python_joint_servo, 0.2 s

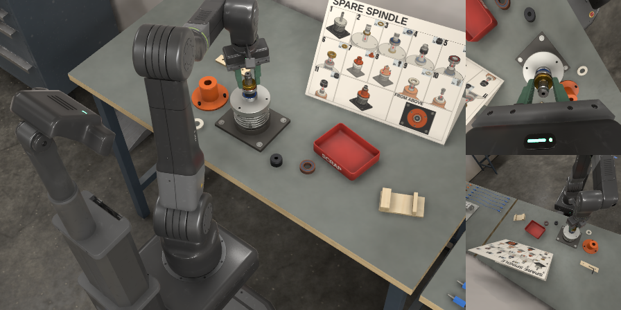R joints -26 19 90 0 71 -27, 464 128 174, 0 0 -100, -80 60 0, 37. Torso joints 421. Base. Camera -405 -671 1349, 43 45 -78, 64 -77 -9
arm.servo_j([-0.461, 0.335, 1.572, -0.001, 1.234, -0.463])
arm.gripper.move(0.037)
torso.move(0.421)
base.move(0.000, 0.000, 0.000)

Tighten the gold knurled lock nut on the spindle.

arm.servo_j([-0.461, 0.335, 1.573, -0.001, 1.233, 0.051])
arm.gripper.move(0.027)
